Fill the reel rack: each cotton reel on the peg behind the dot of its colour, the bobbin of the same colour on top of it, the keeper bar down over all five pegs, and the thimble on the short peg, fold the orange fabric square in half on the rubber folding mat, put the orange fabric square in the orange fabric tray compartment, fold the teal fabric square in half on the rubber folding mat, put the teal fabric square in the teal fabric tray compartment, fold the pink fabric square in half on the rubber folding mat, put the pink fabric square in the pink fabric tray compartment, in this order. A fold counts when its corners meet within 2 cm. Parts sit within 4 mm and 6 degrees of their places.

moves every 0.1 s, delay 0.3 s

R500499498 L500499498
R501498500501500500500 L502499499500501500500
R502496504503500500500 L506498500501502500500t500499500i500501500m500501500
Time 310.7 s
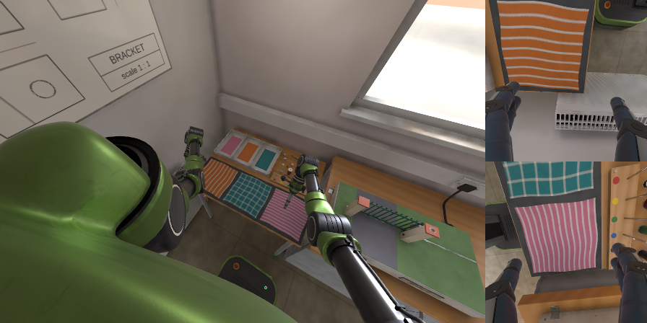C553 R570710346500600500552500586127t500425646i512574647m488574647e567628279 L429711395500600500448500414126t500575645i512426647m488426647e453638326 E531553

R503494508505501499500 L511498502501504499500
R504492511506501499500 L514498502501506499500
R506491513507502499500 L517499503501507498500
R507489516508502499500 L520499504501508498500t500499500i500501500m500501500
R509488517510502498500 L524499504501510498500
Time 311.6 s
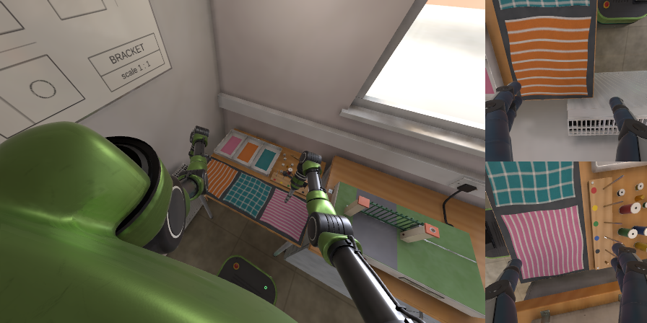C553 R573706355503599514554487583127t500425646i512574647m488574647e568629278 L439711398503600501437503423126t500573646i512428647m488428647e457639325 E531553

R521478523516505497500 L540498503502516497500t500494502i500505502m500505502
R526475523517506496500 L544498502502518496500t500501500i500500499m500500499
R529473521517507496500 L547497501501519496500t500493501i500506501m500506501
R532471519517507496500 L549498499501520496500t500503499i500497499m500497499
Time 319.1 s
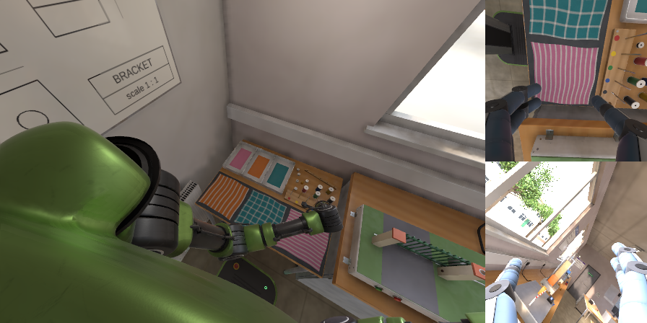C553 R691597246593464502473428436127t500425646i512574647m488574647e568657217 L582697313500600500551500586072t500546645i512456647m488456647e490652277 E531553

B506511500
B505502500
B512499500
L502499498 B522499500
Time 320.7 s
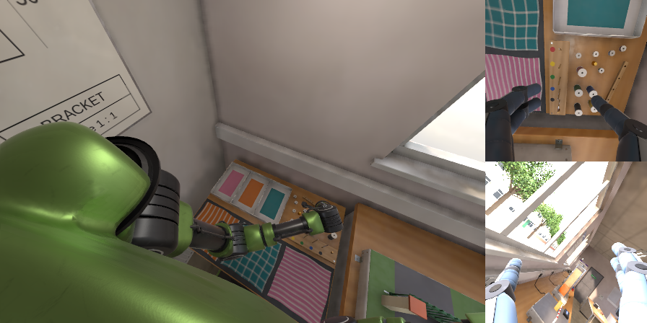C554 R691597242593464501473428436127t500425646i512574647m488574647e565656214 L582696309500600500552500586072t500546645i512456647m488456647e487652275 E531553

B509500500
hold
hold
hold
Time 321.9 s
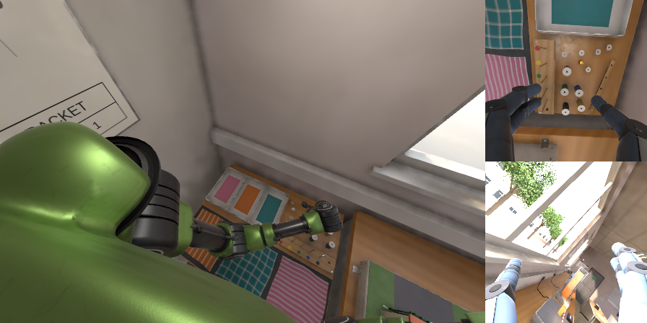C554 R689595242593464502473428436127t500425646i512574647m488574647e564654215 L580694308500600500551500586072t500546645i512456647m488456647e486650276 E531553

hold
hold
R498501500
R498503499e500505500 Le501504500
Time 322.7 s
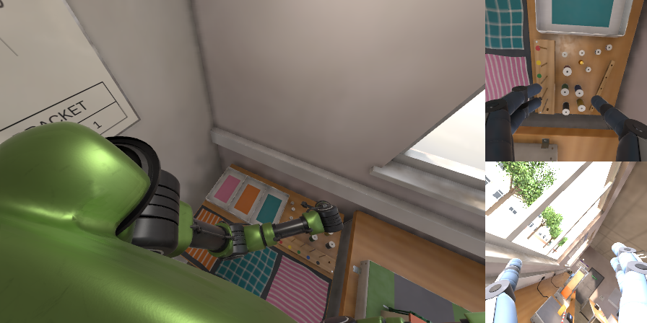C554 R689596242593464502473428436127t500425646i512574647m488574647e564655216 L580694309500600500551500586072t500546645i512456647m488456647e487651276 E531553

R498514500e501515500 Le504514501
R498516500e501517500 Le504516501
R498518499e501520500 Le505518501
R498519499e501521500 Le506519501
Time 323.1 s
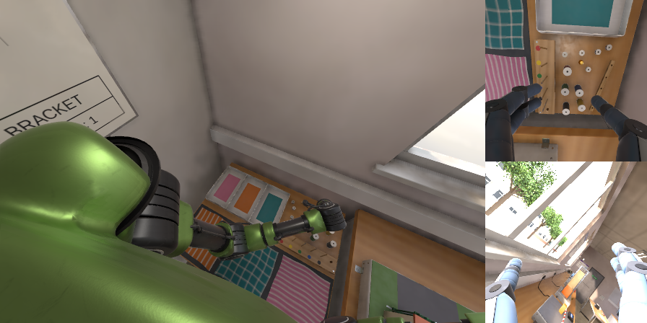C554 R693598241593464501473428436127t500425646i512574647m488574647e568657215 L584692308500600500552500586072t500546645i512456647m488456647e491652276 E531553

R498521499e501522500 Le507520501
R498522499e501524500 Le508521502
R498523500e501525500 Le509522502
R498524500e501526500 Le509522502
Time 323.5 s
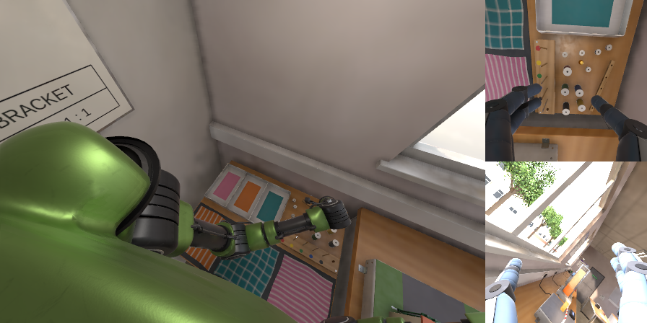C554 R692599242593464502473428436127t500425646i512574647m488574647e567657215 L583686308500600500551500586072t500546645i512456647m488456647e491652276 E531553

R498525500e500526500 Le510521502
R498526499e499525500 Le510521502
R498527499e499525500 Le510520502
R498527499e499525500 Le511520502
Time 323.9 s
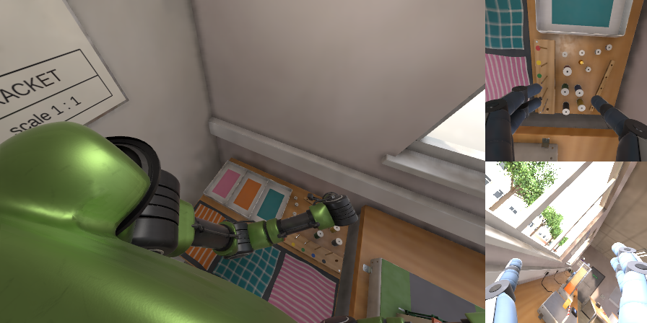C554 R691602235593464501473428436127t500425646i512574647m488574647e566660211 L583680304500600500552500585072t500546645i512456647m488456647e494654273 E531553

R498527500e499525500 Le511520502
R498526500e499525500 Le512519502
R498525500e500525500 Le512519502
R498524499e500525500 Le512519503
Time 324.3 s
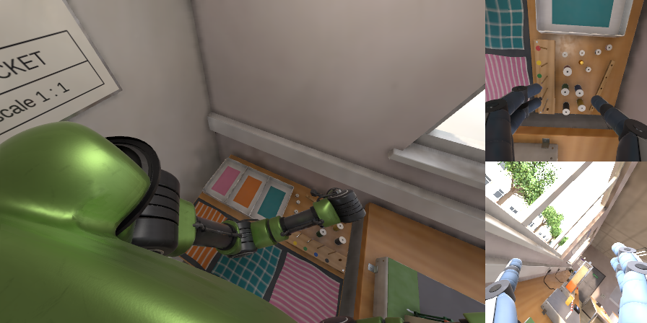C555 R690599239593464501473428436127t500425646i512574647m488574647e564657214 L582666307500600500552500586072t500546645i512456647m488456647e497649277 E531553

R498524499e501525500 Le513518503
R499524499e501525500 Le513518503
R499523500e502525500 Le513518503
R498521500e503525501 Le514517503
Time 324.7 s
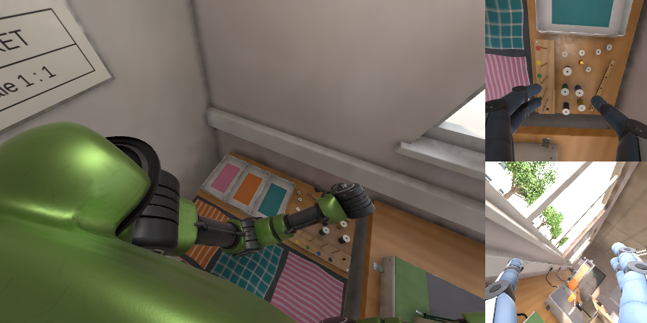C554 R692603240593464501473428436127t500425646i512574647m488574647e566660215 L584660308500600500552500585072t500546645i512456647m488456647e503650279 E531553

R498519500e504525501 Le514517503
R498518499e504524501 Le513516503
R499516499e503520501 Le511513502
R498514499e502517500 Le510510502
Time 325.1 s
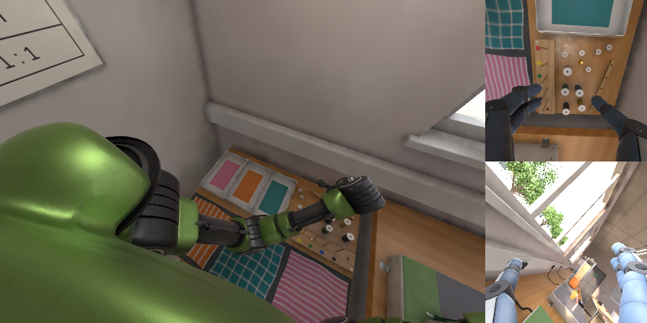C553 R692599238593464501473428436127t500425646i512574647m488574647e567656213 L584649306500600500552500585072t500546645i512456647m488456647e506644278 E531553

R498512500e501513500 Le508508502
R498511500e500512500 Le506507501
R498509500e500509500 L499500500
R498507500e500507500
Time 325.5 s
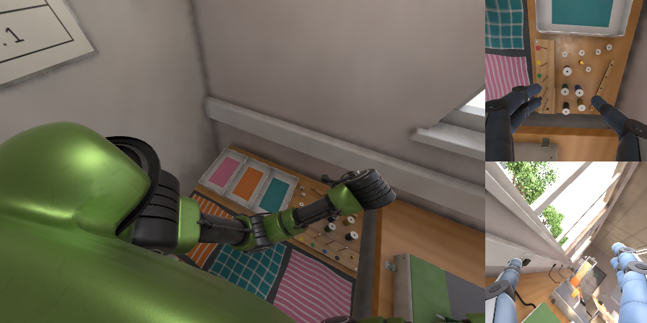C554 R692599241593464503474428436127t500425646i512574647m488574647e568658214 L583642307500600500550500586072t500546645i512456647m488456647e510643278 E531553

Re500505500 L499501499
hold
R502503498
hold
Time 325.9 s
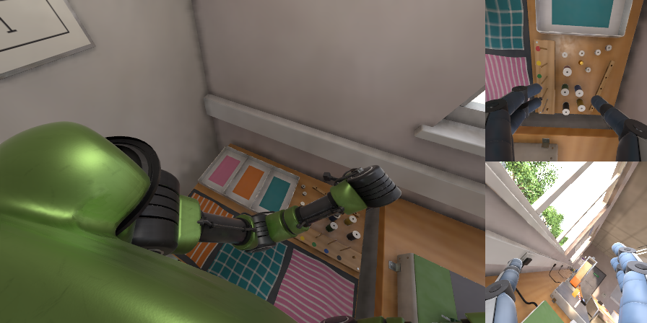C554 R692597239593463501473428436127t500425646i512574647m488574647e569656213 L584638306500600500552500586072t500546645i512456647m488456647e513641278 E531553

hold
L501500499 E492500
E468501
E435503
E404504
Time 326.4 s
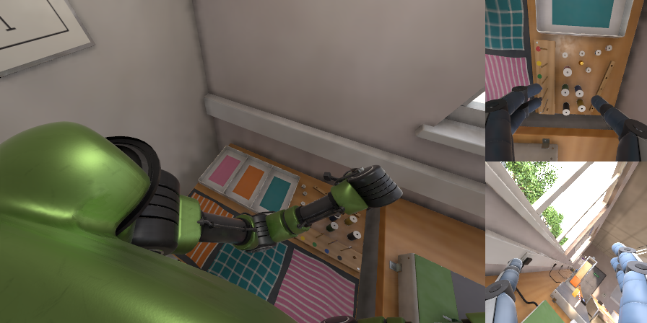C554 R693596238593463501472428436127t500425646i512574647m488574647e569656213 L585638306500600500552500586072t500546645i512456647m488456647e514640278 E531553

E384504
E382504
E399504
E432503
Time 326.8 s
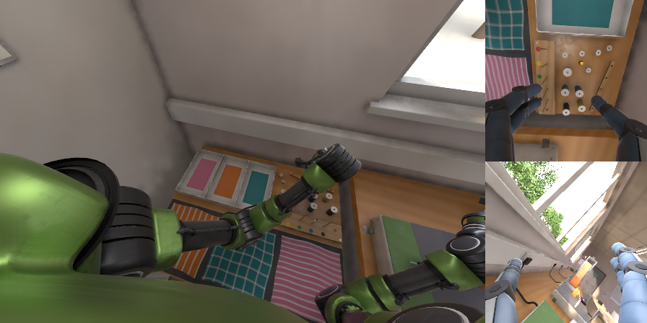C554 R683598280590463522487428432127t500425646i512574647m488574647e568658228 L563639322500600500532500595072t500546645i512456647m488456647e500642279 E511554

hold
hold
hold
hold
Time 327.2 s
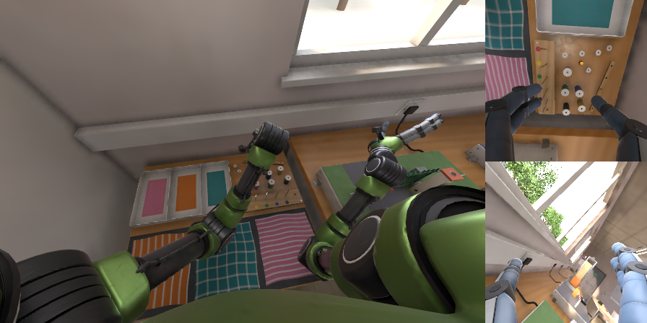C554 R643595361572463559519428433127t500425646i512574647m488574647e563655263 L516636345500600500487500599072t500546645i512456647m488456647e479639279 E492555

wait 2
R503495500
R503486500
R503474500
R500468498
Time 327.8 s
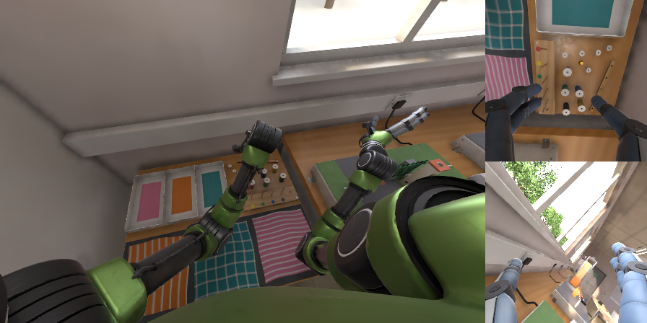C554 R636595368569463563522428434127t500425646i512574647m488574647e561655266 L511636346500600500482500598072t500546645i512456647m488456647e476639278 E490555

R497463497
R497462497
R498466498
R500473499
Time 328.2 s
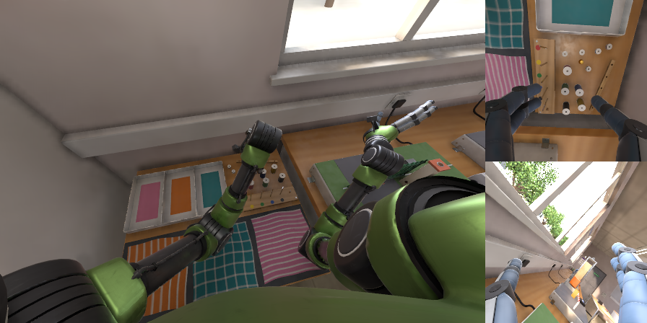C555 R636589367569464562522428434127t500425646i512574647m488574647e561654270 L509637346500600500482500598072t500546645i512456647m488456647e474639278 E490555

R500484499
hold
hold
R498498498
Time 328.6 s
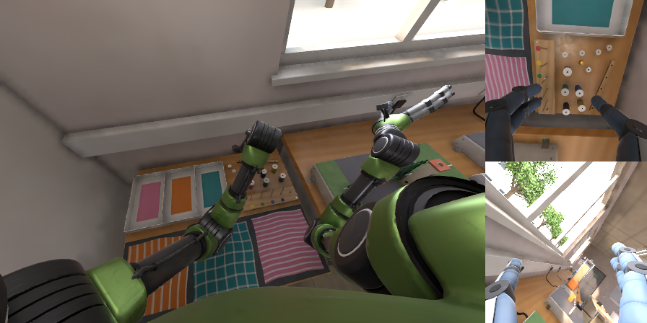C555 R636576367569464562522428434127t500425646i512574647m488574647e569651279 L510637346500600500482500598072t500546645i512456647m488456647e474640278 E490555

hold
L499501499t500499500i500501500m500501500
L499508499
L499517499t500497500i500503500m500503500
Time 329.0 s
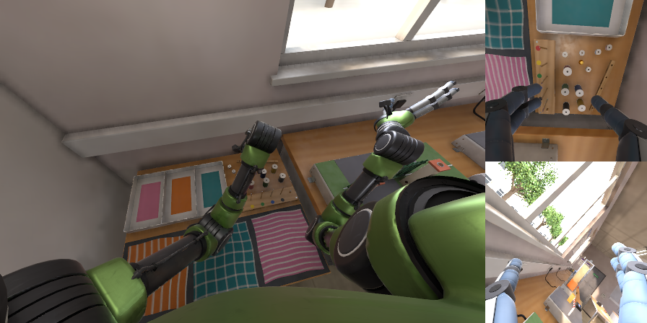C555 R635575366569464562522428434127t500425646i512574647m488574647e569651279 L509637346500600500482500598072t500546645i512456647m488456647e474640278 E490555

L499528500t500494500i500504500m500504500
L499536501t500497500
L499541501t500495500i500504500m500504500
L500542502t500489498i500509499m500509499
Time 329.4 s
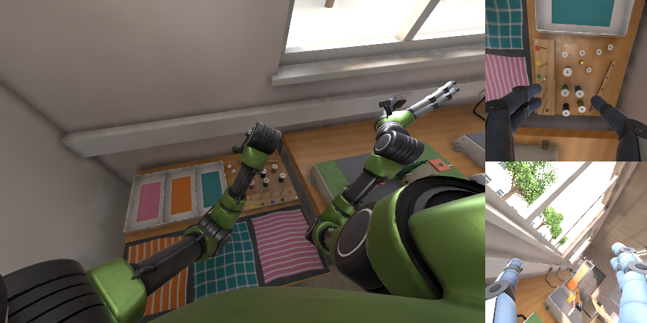C555 R635575366569464562522428434127t500425646i512574647m488574647e569651279 L509641346500600500482500598069t500544645i512458647m488458647e472642276 E490555

L500542502t500498500i500502500m500502500
L500542502t500492499i500507499m500507499
L500536501t500502501i500499501m500499501
L499528500500501500500
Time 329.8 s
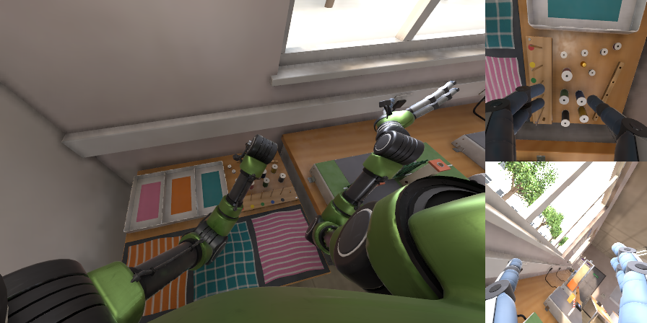C555 R635575366569464562522428434127t500425646i512574647m488574647e569651279 L510655347500600500482500598053t500535645i512464646m488464646e468645270 E490555

L499516500
Lt500502500
hold
hold
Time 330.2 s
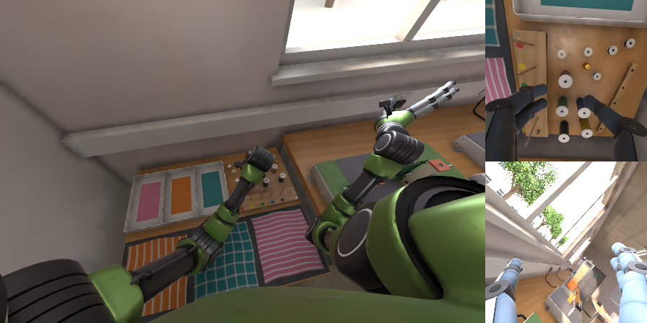C555 R635575366569464562522428434127t500425646i512574647m488574647e569651279 L510667348500600500483500599054t500536645i512465647m488465647e465648267 E490555

hold
L499506498
L499513498
L499521498
L500525498
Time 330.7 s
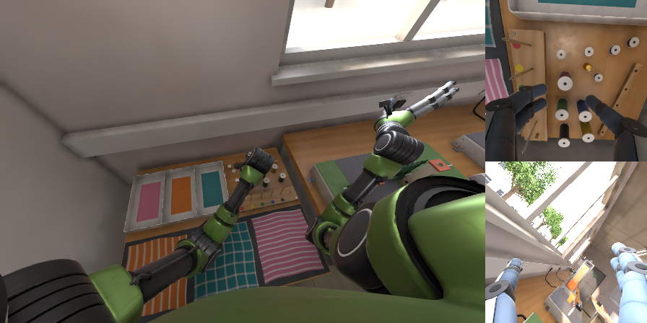C555 R635575367569464562522428434127t500425646i512574647m488574647e569651279 L510669348500600500483500599055t500537645i512464647m488464647e465648267 E490555

L499528498
L499528497501499500500
L499525498501499499500
L500520498
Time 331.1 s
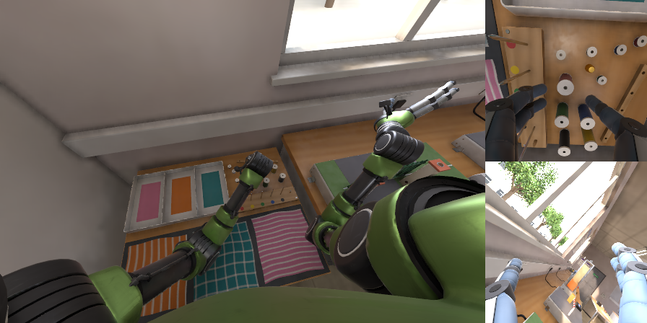C555 R635575367569464562522428434127t500425646i512574647m488574647e569651279 L510676347500600500483500599056t500537645i512464647m488464647e463649265 E490555

L500513499
hold
hold
L499499499
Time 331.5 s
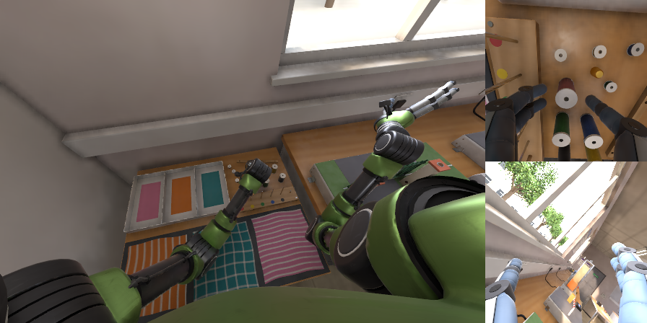C555 R635575367569464562522428434127t500425646i512574647m488574647e569651279 L510684347500600500482500598056t500537645i512464647m488464647e462650263 E490555

hold
Lt500496500i500505500m500505500
L499499500t500495500
L499499501t500491500i500506499m500506499
Lt500495500i500506499m500506499
Lt500495500i500505500m500505500
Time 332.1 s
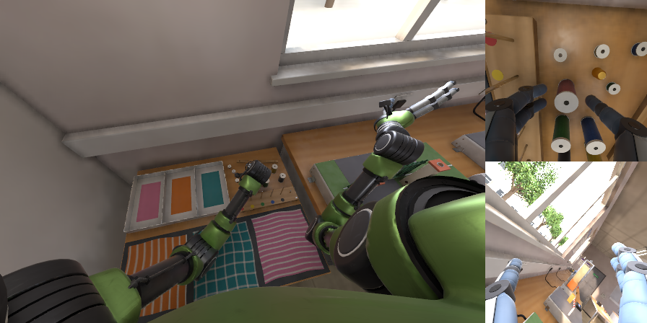C555 R635575367569464562522428434127t500425646i512574647m488574647e569651279 L510686347500600500482500598052t500535645i512466647m488466647e462650262 E490555

Lt500499500i500500501m500500501
Lt500495499i500502500m500502500
Lt500498500i500503500m500503500
Lt500497499i500504499m500504499
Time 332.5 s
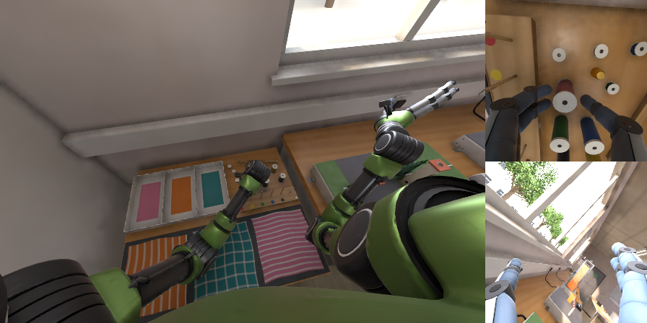C555 R635575367569464562522428434127t500425646i512574647m488574647e569651279 L510686348500600500482500598039t500528645i512472647m488472647e462650263 E490555

Lt500498501i500503500m500503500
Lt500496500i500505500m500505500
Lt500496500
Lt500495500i500505500m500505500
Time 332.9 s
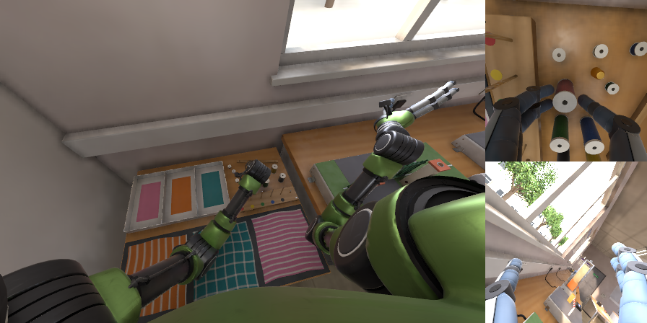C555 R635575367569464562522428434127t500425646i512574647m488574647e569651279 L510686348500600500482500598032t500525645i512475646m488475646e462650263 E490555

Lt500496500i500505500m500505500
Lt500501500i500501500m500505500
Lm500505500
Lt500495499i500504499m500502499
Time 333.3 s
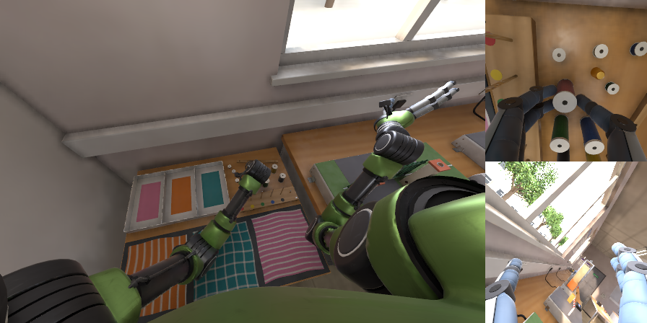C555 R635575367569464562522428434127t500425646i512574647m488574647e569651279 L510686348500600500482500598025t500521646i512479647m488480647e462650263 E490555

Lt500490497i500506498m500503498
Lt500489497i500507498
Lm500504499
L499498499t500493498i500508498m500505499
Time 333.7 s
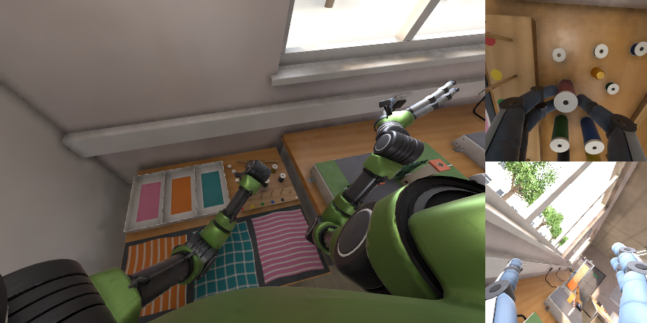C555 R635575367569464562522428434127t500425646i512574647m488574647e569651279 L510686348500600500482500598023t500521645i512479647m488482647e462650263 E490555

L500493499t500493498
L500486499m500506498
L500475499
L499466499
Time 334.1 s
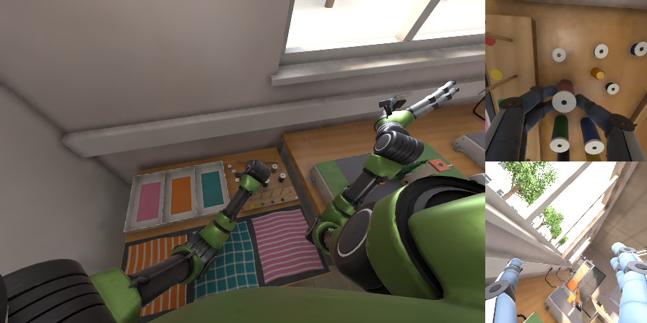C555 R635575367569464562522428434127t500425646i512574647m488574647e569651279 L510685348500600500482500598022t500520645i512479647m488482647e462650263 E490555

L499458499
L499455498
L498454495
L496456491499500501500
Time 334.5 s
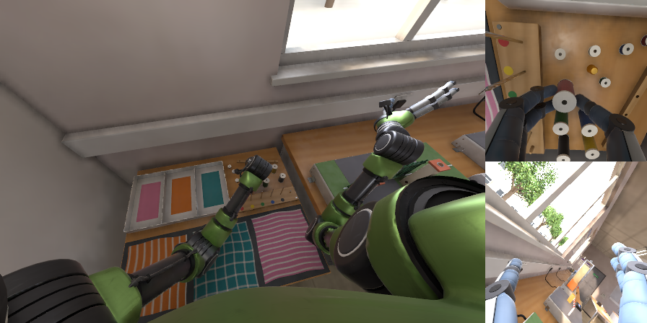C555 R635575367569464562522428434127t500425646i512574647m488574647e569651279 L510675348500600501482500598022t500520645i512479647m488482646e464649265 E490555

L490463482
L484473472t500492497i500509497
L479485464t500491497i500510497m500506498
L477493461t500490497i500511497m500507498
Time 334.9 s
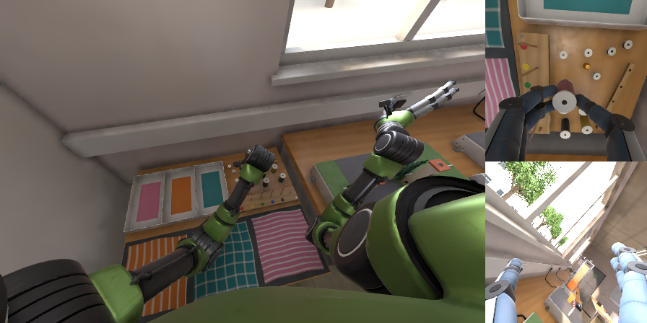C555 R635575367569464562522428434127t500425646i512574647m488574647e569651279 L509661346500600500482500598022t500520645i512479647m488482646e466647268 E490555

L477498461
L479501464
L484504472
L489507481
